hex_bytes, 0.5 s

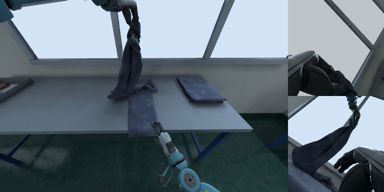R 57 479 266, -38 53 75, -15 -84 52, 72, tips 15 3 124, 21 90 125, 4 90 125. L -39 46 542, 29 87 41, -50 50 -71, 0, tips 17 -39 125, 21 -53 126, 6 -47 126. Base. Head 0 40. Camera 537, 0 64 77, 100 0 0

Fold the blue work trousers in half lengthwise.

9C16F7AC978E68F85A3E5800800800800800800800800800800800800800800800FFF800800800800800800800800800800800800800800
